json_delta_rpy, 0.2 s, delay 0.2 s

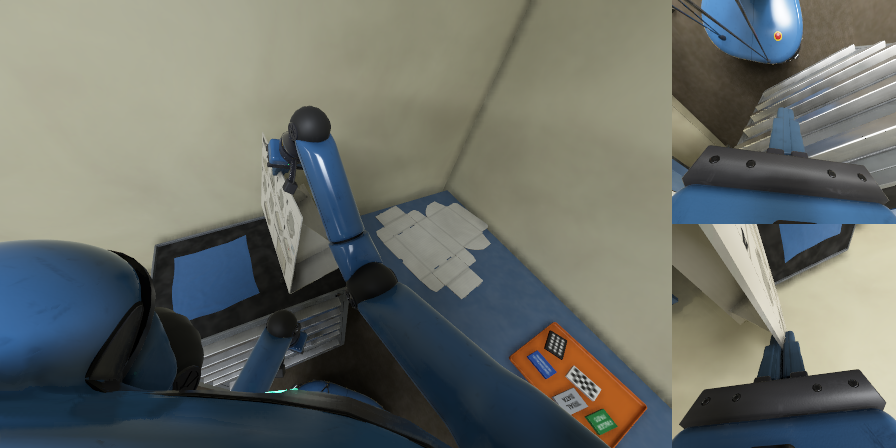R 548 324 576, 29 59 -76, -58 73 35, 7. L 237 207 124, 0 0 -100, 0 100 0, 0. Base. Camera 104 24 964, 61 19 -77, 30 -95 0

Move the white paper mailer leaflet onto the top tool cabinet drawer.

{"right": {"position": {"x": -20.7, "y": 31.0, "z": -13.7}, "rotation": {"roll": 1.0, "pitch": 0.8, "yaw": -0.6}, "grip": 0.00}}
